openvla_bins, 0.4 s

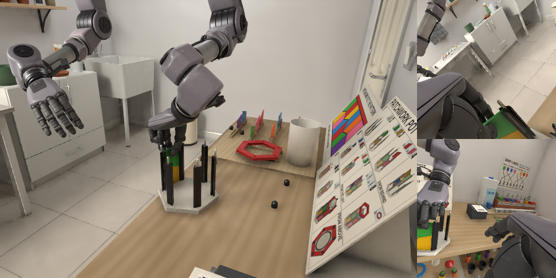R -338 -37 690, 44 83 33, 43 13 -90, 96, tips 15 -12 123, 26 105 124, 5 106 125, -16 106 122, -40 102 103. L -99 29 712, -8 89 45, 76 35 -55, 3, tips 15 -36 124, 21 -54 125, 5 -54 125, -12 -43 56, -28 -40 51. Base. Camera 426, 2 -92 -39

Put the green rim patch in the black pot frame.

128 128 128 128 128 128 255 128 128 128 128 128 128 128 128 128 128 128 128 128 128 128 128 128 128 128 128 128 49 128 134 128 129 121 128 128 121 128 128 129 132 128 129 132 128 128 128
